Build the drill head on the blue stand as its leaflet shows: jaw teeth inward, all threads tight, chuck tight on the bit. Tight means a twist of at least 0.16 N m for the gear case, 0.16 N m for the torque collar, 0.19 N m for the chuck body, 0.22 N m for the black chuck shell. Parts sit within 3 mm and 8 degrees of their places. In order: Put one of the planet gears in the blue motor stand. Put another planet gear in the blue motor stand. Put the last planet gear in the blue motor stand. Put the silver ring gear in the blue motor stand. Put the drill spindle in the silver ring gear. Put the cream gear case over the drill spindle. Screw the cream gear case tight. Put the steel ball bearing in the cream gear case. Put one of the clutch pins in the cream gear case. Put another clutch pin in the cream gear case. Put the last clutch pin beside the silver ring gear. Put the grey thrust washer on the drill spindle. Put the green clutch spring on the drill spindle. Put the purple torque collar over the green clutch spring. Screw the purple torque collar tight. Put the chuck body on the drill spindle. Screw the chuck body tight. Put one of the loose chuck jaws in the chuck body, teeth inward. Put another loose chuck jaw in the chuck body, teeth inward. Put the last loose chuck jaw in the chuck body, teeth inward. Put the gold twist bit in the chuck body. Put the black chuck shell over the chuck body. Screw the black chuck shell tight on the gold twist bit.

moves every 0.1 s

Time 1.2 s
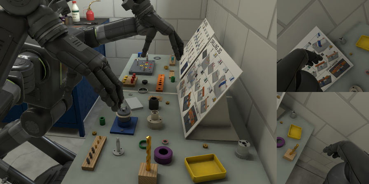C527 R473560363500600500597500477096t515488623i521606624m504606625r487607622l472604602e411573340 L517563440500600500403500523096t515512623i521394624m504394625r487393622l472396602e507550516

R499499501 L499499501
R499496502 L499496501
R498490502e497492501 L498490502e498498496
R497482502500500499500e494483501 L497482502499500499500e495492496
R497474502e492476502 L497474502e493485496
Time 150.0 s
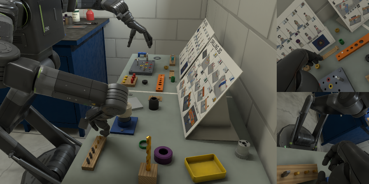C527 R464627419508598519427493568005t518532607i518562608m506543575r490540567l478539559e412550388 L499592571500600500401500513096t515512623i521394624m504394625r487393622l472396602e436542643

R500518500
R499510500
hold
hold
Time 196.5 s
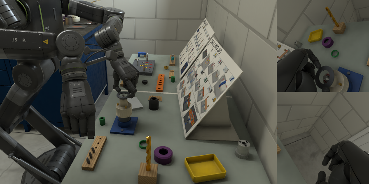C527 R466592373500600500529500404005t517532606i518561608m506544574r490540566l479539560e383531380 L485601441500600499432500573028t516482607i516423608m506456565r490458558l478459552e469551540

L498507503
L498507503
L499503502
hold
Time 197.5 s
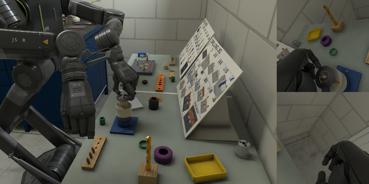C527 R466592373500600500529500404005t517532606i518561608m506544574r490540566l479539560e383531380 L485604442500600499433500574028t516482607i516423608m506456565r490458558l478459552e468552541

L500501501
L499501501
L499502501
L499501501
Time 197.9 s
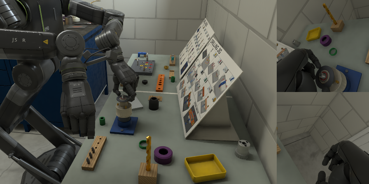C527 R466592373500600500529500404005t517532606i518561608m506544574r490540566l479539560e383531380 L485605442500600500433500574028t516482607i516423608m506456565r490458558l478459552e468553540

L499502501
L499503501
L499505501
L499505501
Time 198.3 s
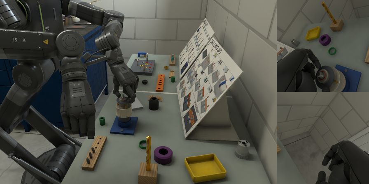C527 R466592373500600500529500404005t517532606i518561608m506544574r490540566l479539560e383531380 L485607442500600499433500574028t516482607i516423608m506456565r490458558l478459552e468554540

L499505501
L499505501
L499504501
hold
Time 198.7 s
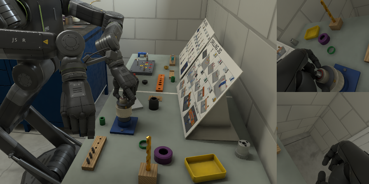C527 R466592373500600500529500404005t517532606i518561608m506544574r490540566l479539560e383531380 L484609442499600499433500574028t516482607i516423608m506456565r490458558l478459552e468555540

hold
hold
Rt500497500i499503500 Lt500497499i500504499
Rt500492500i499508500 Lt500499500i500501500
Rt499488501i498513500 Lt500501500i500499500
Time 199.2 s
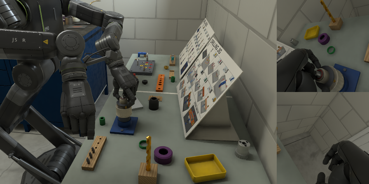C527 R466592373500600500529500404013t517527606i517567608m506544574r490540566l479539560e383531380 L484609442500600499433500574028t516482607i516423608m506456565r490458558l478459552e468555540

Rt497488501i498512500 L500499502t500502500i500498500
Rt499492500 Li500497501
Lt499503501m500501504r500501503l501502502
Lm500500506r500501504l500501503
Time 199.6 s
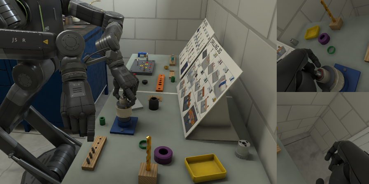C527 R466592373500600500529500404027t516517606i516576608m506544574r490540566l479539560e383531380 L484610442500600499433500574031t516485607i516420609m506456567r490459559l478460553e468555540

Lm500501507l500500504
R501499503 L499496501m500500505l500500503
R508505511 L499481501r500500502l500500503
R517512521500501500500 L500466504m500499503r500500502e506480502
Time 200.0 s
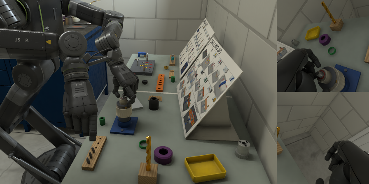C527 R468593376500600500529500404028t516517606i516577608m506544574r490540566l479539560e384530380 L484606442500600499433500574032t515486608i516420609m506457573r490459563l478460557e468554541

R528519532500502500500 L503460522500497500500r500500502e512477518
R535524539500503500500 L505466544500494500500m500500501r500500502e517481538
R539526544500503500500 L507478563500491501500r500500502l501501501
R539527545500504500500 L508489571500491501500
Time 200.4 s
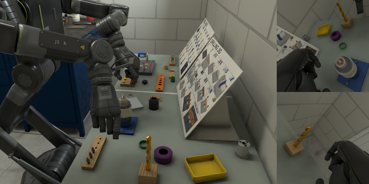C527 R482603390500600500526500403028t516517606i516577608m506544574r490540566l479539560e405526384 L487594459500600499427501568033t515486608i516420609m506456574r490459565l478460559e474547553

R539527544500504500500 L508496574500490501500
R537529542500504500500 L507498573501489500500l500500501e503501562
R534533539500504499500 L507498573501488500500e499497562
R530535535500503499500 L507498573501487500500e495496562
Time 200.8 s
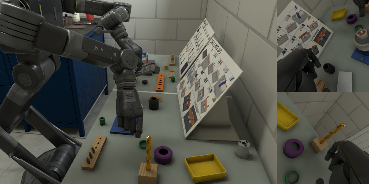C527 R496615405500600500520500402028t516517606i516577608m506544574r490540566l479539560e427529395 L490593486500600499418501557033t515486608i516420609m506456574r490459566l478460560e476548577

R522535526500502499500 L507499575501486501500e490497563
R514529517500502500500 L507498575501486501500e485497563
R505517507 L507498574501487501500e480496562
L507499573501487500500e475496561
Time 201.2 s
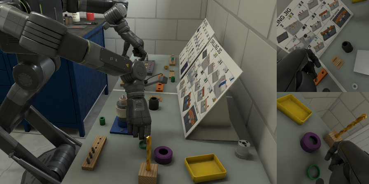C527 R501626411499600500518500402028t516517606i516577608m506544574r490540566l479539560e438536403 L493593514500600499409500542033t515486608i516420609m506456574r490459566l478460560e471547602

L508498574501487500500e470495560
R499498501 L508498574500487500500e465492557
L507499573500488501500
L508498573500489500500
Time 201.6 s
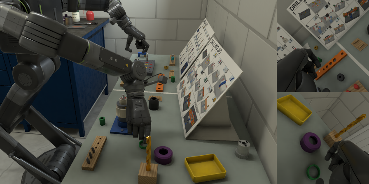C527 R501625411500600500518500402028t516517606i516577608m506544574r490540566l479539560e438537403 L497593542500600499403500526033t515486608i516420609m506456574r490459566l478460560e458544625

L508498572501490500500
L507498569501491500500
L506498559501493500500
L504498545500495500500
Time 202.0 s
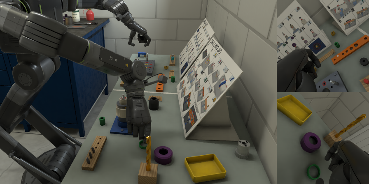C527 R501625411500600500518500402028t516517606i516577608m506544574r490540566l479539560e438537403 L500592567500600499401500515033t515486608i516420609m506456574r490459566l478460560e440541641

L502498525500497500500
hold
L500499501
hold
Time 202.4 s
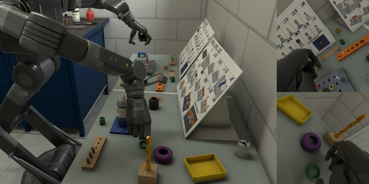C527 R501625411500600500518500402028t516517606i516577608m506544574r490540566l479539560e438537403 L500592571500600499401500513033t515486608i516420609m506456574r490459566l478460560e435540644

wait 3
R498498499 L498498499
L498498498
hold
L499499499
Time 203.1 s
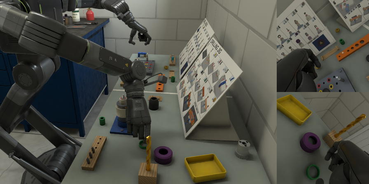C527 R501625411500600500518500402028t516517606i516577608m506544574r490540566l479539560e438536403 L500592571500600500401500513033t515486608i516420609m506456574r490459566l478460560e436540643

hold
hold
R500511500
R500523500500500499500
R500528501
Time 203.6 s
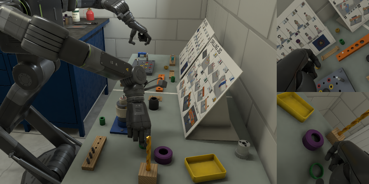C527 R501631411500600500518500402028t516517606i516577608m506544574r490540566l479539560e438539404 L500592571500600499401500513033t515486608i516420609m506456574r490459566l478460560e436540643

R500522500
R500513500
hold
hold
hold
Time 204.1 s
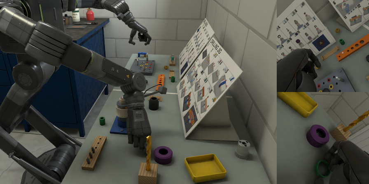C527 R502636411500600500518500402028t516517606i516576608m506544574r490540566l479539560e439543405 L500592571500600499401500513033t515486608i516420609m506456574r490459566l478460560e436540643

hold
Rt501505500i501495500
hold
Ri501495500
Rt500502500i501495500
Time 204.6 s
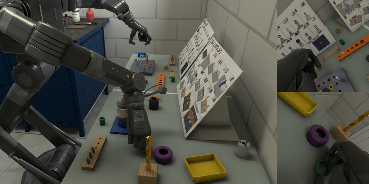C527 R502636411500600500518500402021t517522606i517572608m506544574r490540566l479539560e439543405 L500592571500600499401500513033t515486608i516420609m506456574r490459566l478460560e436540643

Rt499499500i500499499
Ri500498499m500500499r500500499l500500499
Rt500502499i500497498m500500497r500500497l500500497
hold
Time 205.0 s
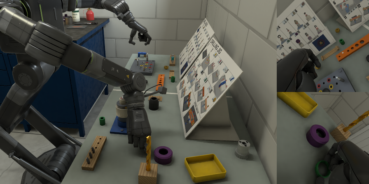C527 R502636411500600500518500402020t516521606i517570607m506544572r490540564l479539558e439543405 L500592571500600499401500513033t515486608i516420609m506456574r490459566l478460560e436540643

Rt501504499i501496499m500500497r500500497l501500497
Rm500500497r500500497l501500498
Rt500503499m500500497l500500498
Ri500496499m500500497r500500497l500500498
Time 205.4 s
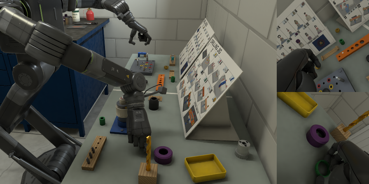C527 R502636411500600500518500402019t517523606i517570607m506544568r490540561l479539555e439543405 L500592571500600499401500513033t515486608i516420609m506456574r490459566l478460560e436540643

Rm500500497l500500498
R499496500
R499483500500499500500i501495499m500501498r500501498l500501498e498488496
R499466500500496500500e494478491
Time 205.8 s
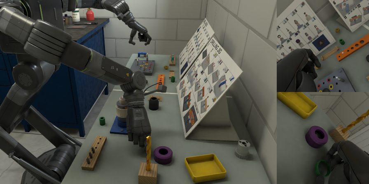C527 R502632411500600500519500402019t517523606i517570608m506544565r490540559l479540553e439542405 L500592571500600499401500513033t515486608i516420609m506456574r490459566l478460560e436540643

R497449504500487500500e485468483
R493440509500477500500m500500499r500501499l500501499e474463476
R486440520500467501500
R479445530500461501500
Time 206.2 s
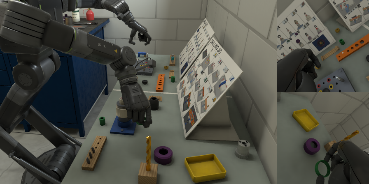C527 R498611416500600500549500413019t517523606i517570608m506545564r490541557l478541552e431529397 L500592571500600499401500513033t515486608i516420609m506456574r490459566l478460560e436540643

R474452540500458501500
R471460545500459500500e468480483
R469471549500461500500
R470485547500466500500
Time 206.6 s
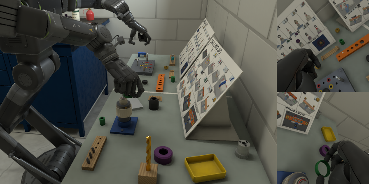C527 R487597434500600499587499451019t517523606i517570608m506545564r490541557l478541552e418521390 L500592571500600499401500513033t515486608i516420609m506456574r490459566l478460560e436540643

R479505533500476501500
R489520517500486501500e499518496
R496521505
R499510500
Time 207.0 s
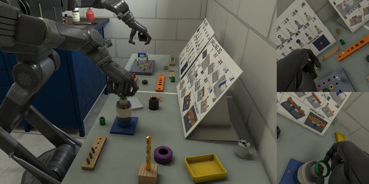C527 R483602440499600498594500467019t517523606i517570608m506545564r490541557l478541552e417525389 L500592571500600499401500513033t515486608i516420609m506456574r490459566l478460560e435540643

hold
hold
hold
R500500500501500500500
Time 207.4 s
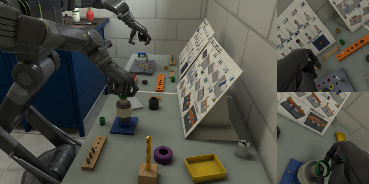C527 R483602440500600499594500467019t517523606i517570608m506545564r490541557l478541552e417526389 L500592571500600499401500513033t515486608i516420609m506456574r490459566l478460560e436540643

R500503500
R500505500502500499500
R500504500
R500502500
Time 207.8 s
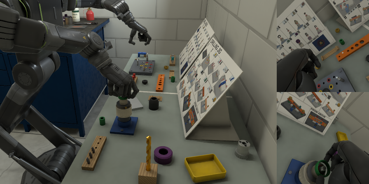C527 R484604440500600501594500467019t517523606i517570608m506545564r490541557l478541552e416527388 L500592571500600499401500513033t515486608i516420609m506456574r490459566l478460560e436540643

R500502500501500500500
hold
R499502500
R499502500
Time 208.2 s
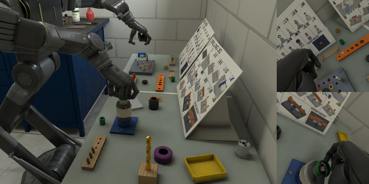C527 R484605440500600501594500467019t517523606i517570608m506545564r490541557l478541552e416527388 L500592571500600499401500513033t515486608i516420609m506456574r490459566l478460560e436540643

R499502500
R500502500
R500504500
R499505500
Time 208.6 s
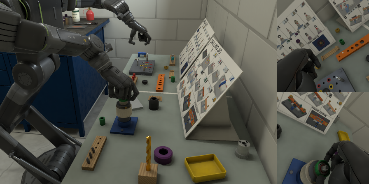C527 R484607441500600501594500467019t517523606i517570608m506545564r490541557l478541552e417528388 L500592571500600499401500513033t515486608i516420609m506456574r490459566l478460560e436540643

R499506500
R499505500
R500505500
R500503500
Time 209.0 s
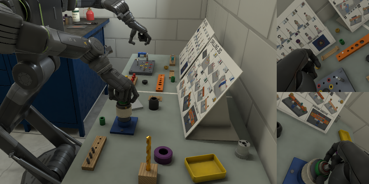C527 R484609441500600501594500467019t517523606i517570608m506545564r490541557l478541552e417529389 L500592571500600499401500513033t515486608i516420609m506456574r490459566l478460560e436540643

hold
hold
hold
Rt500501499i500497499
Rt501500500i500499500
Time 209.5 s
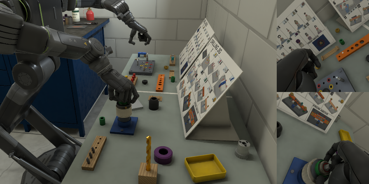C527 R484609441500600501594500467019t517523606i517570608m506545564r490541557l478541552e418529389 L500592571500600499401500513033t515486608i516420609m506456574r490459566l478460560e436540643

Rt500499500i500501500
Rt499498500i500502500
Rt499497500i500502500
Rt499497500i500503500
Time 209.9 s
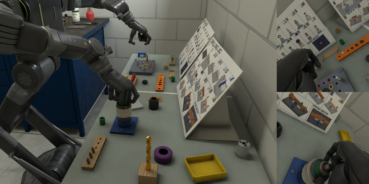C527 R484609441500600501594500467023t517520606i517573608m506545564r490541557l478541552e418529389 L500592571500600499401500513033t515486608i516420609m506456574r490459566l478460560e436540643

Rt500497500i500503500
hold
hold
hold
R499490500
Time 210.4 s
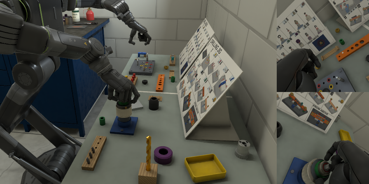C527 R484609441500600501594500467027t517518606i517575608m506545564r490541557l478541552e418529389 L500592571500600499401500513033t515486608i516420609m506456574r490459566l478460560e436540643

R499473500
R507465490500501500500
R519472473500503500500i500501499m500499504r500500503l500499502e489487497
R532489457499506500500m500500506r500499504l501498505e493492497
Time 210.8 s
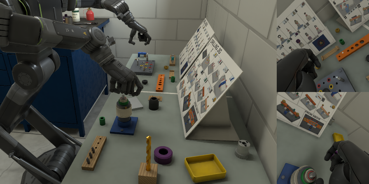C527 R488599434500600501593500464027t517518606i517576608m506544566r490541559l478541553e414525387 L500592571500600499401500513033t515486608i516420609m506456574r490459566l478460560e436540643

R539508448499507500500m500500506e501500500
R541521447500507500500t499500500i499500500m500500506l500499503e509507503
R541529446500508500500r500500502l500500502e515511507
R540530447499508500500e521511510
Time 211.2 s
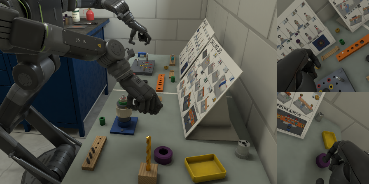C527 R504606414500600501589501455027t516518606i516576607m506544573r490540562l478539557e416527388 L500592571500600500401500513033t515486608i516420609m506456574r490459566l478460560e436540643

R540530447499508500500r500500502l500500502
R535528454499506499500m500500501r500500502
R527527464499505499500l500500502
R515520479r500500502
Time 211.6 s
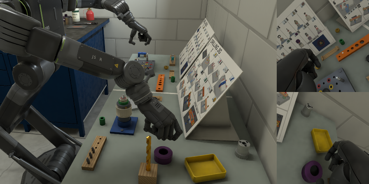C527 R516617398499600500586501448027t516518606i516576607m506544574r490540565l478539559e425532393 L500592571500600500401500513033t515486608i516420609m506456574r490459566l478460560e436540643

R507511490
hold
hold
hold
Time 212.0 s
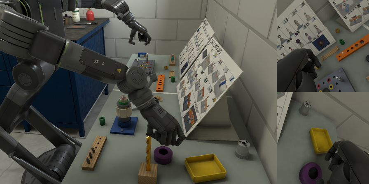C527 R517619396500600500585500448027t516518606i516576607m506544574r490540566l478539560e427534394 L500592571500600500401500513033t515486608i516420609m506456574r490459566l478460560e436540643

hold
hold
hold
R499499501
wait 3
Rt500500501i500501502
Rt501496508i500507510m499501511
R499499500t502487516i503518517m498510532
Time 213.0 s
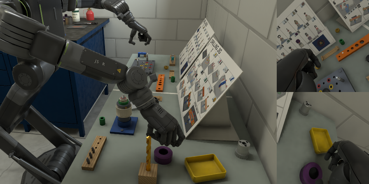C527 R517619396500600500585500448032t517515611i516581615m506544581r490540566l478539560e427534394 L500592571500600500401500513033t515486608i516420609m506456574r490459566l478460560e436540643

Rt500477515i503526513m499539547
Rt497475508i505518506m501559537
Rt501483502i506507501m502544518
Rt499493500i505503500m501525502
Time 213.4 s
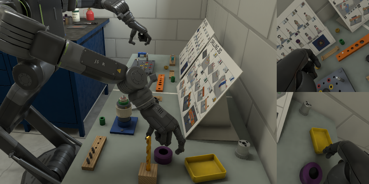C527 R517619396500600500585500448096t516489623i522604625m506598626r490540566l478539560e427534394 L500592571500600500401500513033t515486608i516420609m506456574r490459566l478460560e436540643

Rt500498499m500511499
hold
Rm500504500
hold
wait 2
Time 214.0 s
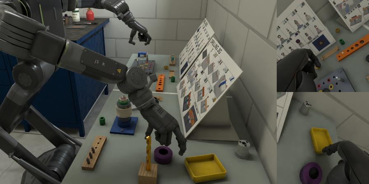C527 R517619396500600500585500448096t516488623i524604625m506607625r490540566l478539560e427534394 L500592571500600500401500513033t515486608i516420609m506456574r490459566l478460560e436540643

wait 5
Rt499510502i500496501m500496500
Rt499511502i500490501m500490500
Ri500489500m500488500
Rt500506500m500488500
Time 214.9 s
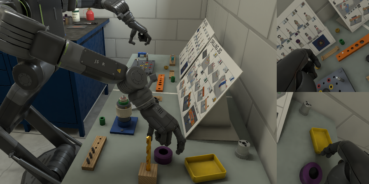C527 R517619396500600500585500448080t515498625i524593626m506596625r490540566l478539560e427534394 L500592571500600500401500513033t515486608i516420609m506456574r490459566l478460560e436540643

Rt500504500i500500499m500495500
Rt500504500i500498500m500496500
Ri500497500
Rt500501500i500499500m500499500
Rt500501500i499500500m500499500
Rt500506500i500498500m500497500r500500499l501500498
R499500500t501500500i500499500m500499500r499500500l501500500
R499505501t500499500
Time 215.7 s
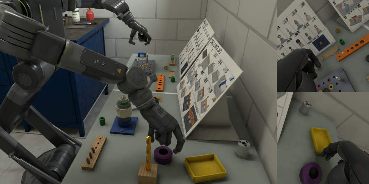C527 R517619396500600500585500448068t515506625i524589625m506589625r490540565l479539559e427534394 L500592571500600500401500513033t515486608i516420609m506456574r490459566l478460560e436540643

R498509501t500498500r500500501l500500501
R498513501
R499515500
R500519500e506509505
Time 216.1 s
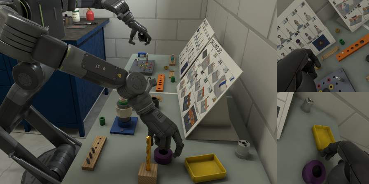C527 R517624397500600500585500448070t515504625i524590625m506589625r490540566l479539560e428537395 L500592571500600500401500513033t515486608i516420609m506456574r490459566l478460560e436540643

R499519500e506508505
R499513500
R499504500
hold
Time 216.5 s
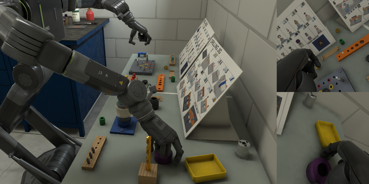C527 R517630397500600500585500448070t515504625i524590625m506589625r490540566l479539560e430539397 L500592571500600500401500513033t515486608i516420609m506456574r490459566l478460560e436540643

hold
hold
Ri500499500m500499500
Rt500504500i500495500m500495500
hold
